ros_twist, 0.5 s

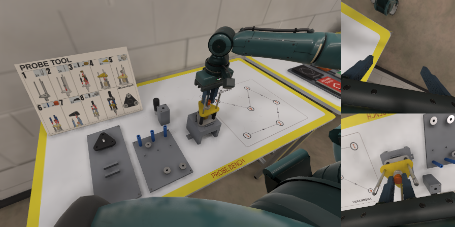R 431 -345 984, 1 0 -100, 1 100 0, 18. L 278 361 967, 0 -1 -100, -29 96 -1, 110. Base. Head -26 46. Camera 102 -35 1360, 63 -30 -72, -43 -90 0

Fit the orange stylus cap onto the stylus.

right_twist: {linear: {x: 0.000, y: -0.001, z: 0.000}, angular: {x: 0.01, y: 0.01, z: 0.00}}
right_gripper: {position: 0.030}
left_twist: {linear: {x: 0.000, y: 0.000, z: 0.000}, angular: {x: 0.00, y: 0.00, z: 0.00}}
left_gripper: {position: 0.110}
cmd_vel: {linear: {x: 0.000, y: 0.000}, angular: {z: 0.000}}
head: {pan: 0.00, tilt: 0.00}
